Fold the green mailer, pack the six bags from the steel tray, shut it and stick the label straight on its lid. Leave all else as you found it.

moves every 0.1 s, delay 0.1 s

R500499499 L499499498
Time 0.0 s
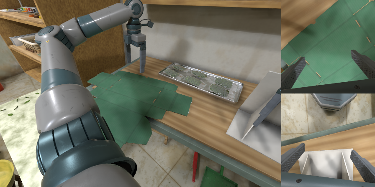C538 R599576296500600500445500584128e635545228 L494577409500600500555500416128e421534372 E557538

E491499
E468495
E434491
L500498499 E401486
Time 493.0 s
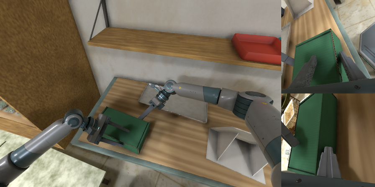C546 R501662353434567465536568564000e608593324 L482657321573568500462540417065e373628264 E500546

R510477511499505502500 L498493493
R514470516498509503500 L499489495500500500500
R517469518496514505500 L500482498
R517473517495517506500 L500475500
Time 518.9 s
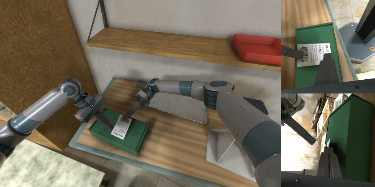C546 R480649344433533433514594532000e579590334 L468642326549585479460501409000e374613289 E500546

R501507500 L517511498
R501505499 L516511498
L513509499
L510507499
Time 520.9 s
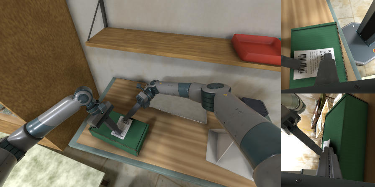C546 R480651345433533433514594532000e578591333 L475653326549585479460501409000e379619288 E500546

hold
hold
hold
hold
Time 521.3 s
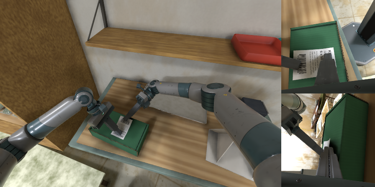C546 R480651345433533433514594532000e578591334 L475654326549585479460501408000e379619288 E500546

R500497498
R500495498500500500514e496496501
R500494497500500500512e497495502
R500495498
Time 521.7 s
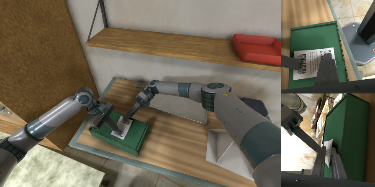C546 R480651344433533433514594532013e578591334 L475654326549585479460501408000e379620288 E500546

R501496500
R502496502
R504495507
R506493511
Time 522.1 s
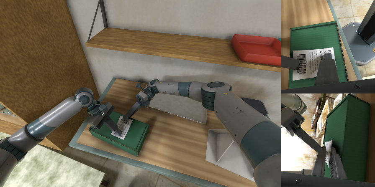C546 R480650345433533433514594532012e578590334 L475655326549585479460501408000e379620288 E500546

R508492515
R510491517
R511491519
R511490520
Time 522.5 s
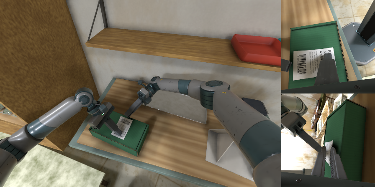C546 R483647351433533433514594532012e575589335 L475655326549585479460501408000e379620288 E500546

R509490518
R507491514
hold
R503497503
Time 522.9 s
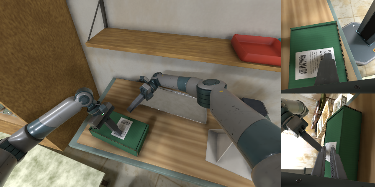C546 R485645357433533433514594531012e572588335 L475655326549585479460501408000e379620288 E500546

hold
hold
hold
L501497498
L501493500
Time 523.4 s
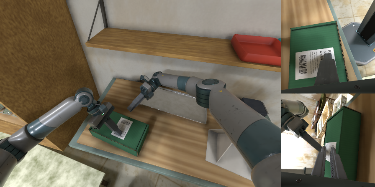C546 R486645357433533433514594532012e572588336 L475655326549585479460501408000e379620288 E500546

L504489507
L508488516
L511493522
L512500523
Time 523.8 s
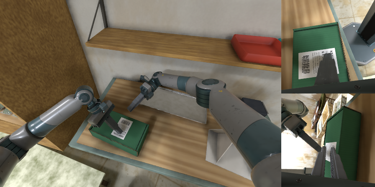C546 R486645357433533433514594532012e572588336 L476652328549585479460501408000e381619290 E500546

L509505516
L505507508
L502507502
L501505499
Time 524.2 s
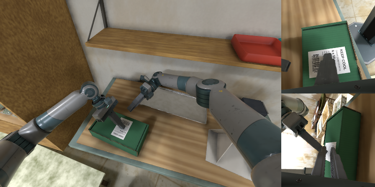C546 R486645357433533433514594531012e572588335 L479653334549585479460500409000e385619294 E500546

L501503498
hold
hold
L501496499
L501491501
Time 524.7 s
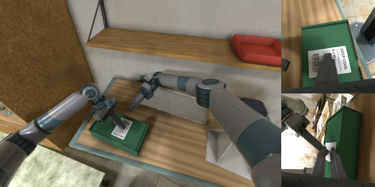C546 R486645357433533433514594532012e572588336 L479654334549585479460501408000e385619294 E500546

L504487508
L508487515
L511494521
L512501522
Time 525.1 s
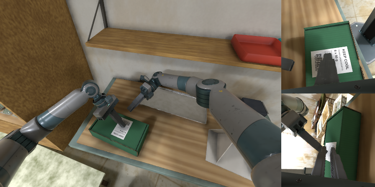C546 R486645357433533433514594532012e572588336 L480651336549585479460501409000e386618296 E500546

L509506516
L505508508
L502508502
L501507499
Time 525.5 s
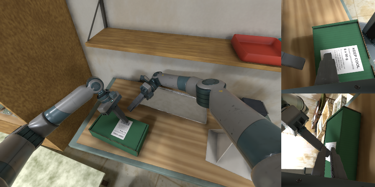C546 R485645357433533433514594531012e572588335 L483653342549585479460500409000e391618300 E500546

hold
hold
hold
R505498498500502500500 L500497499
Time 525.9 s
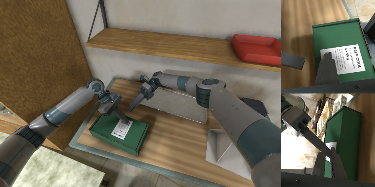C546 R486645357433533433514594532012e572588336 L483654343549585479460501409000e391619300 E500546

R510496498499504501500 L500492498
R518493498499507502500 L501487494501500500500
R523492497498510502500 L502486487503500499540
R527491497498512502500 L503489480
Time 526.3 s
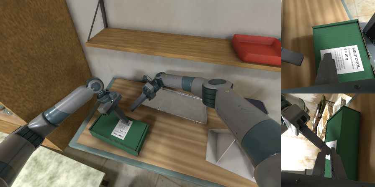C546 R490643357428531437515594529012e582587334 L483651341549585480460502408000e390618299 E500546

R529491496498513502500 L504494475501500499540e496507490
R530491496498513503500 L504499475500500500540
R530492496497513503535e550498482 L505503478500500500535
R530493497497514503500 L503507485
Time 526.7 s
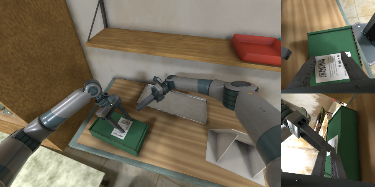C546 R498641356420528447517595526012e597586331 L484650335550585481460503408075e388619297 E500546

R529493497497514503540 L502508491
R529493497497514503535 L500509495
R529492497498514503540 L501508497
R529493497498514502535 L501508498
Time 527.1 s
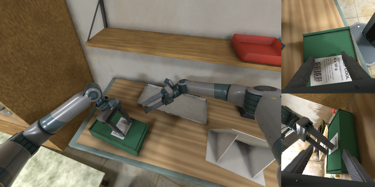C546 R508639355412524460517597519096e613585323 L485653332550585481460503408075e387621295 E500546

R530492497498514502530 L501507499
R530493498497513503500
R530493498497513503500 L501503500
R529494499497513503500 L500498500
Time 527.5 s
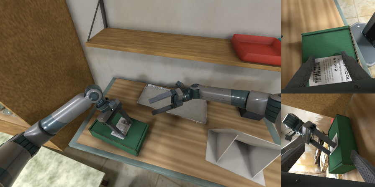C546 R519637355405520476517598513128e630585312 L485654332550585481460503409075e388622294 E500546

R528493499498514503500 L499493501
R525494498498512502500 L493489503
R520494498499509502500e519496481 L486487505
R512496498499505501500 L477491508
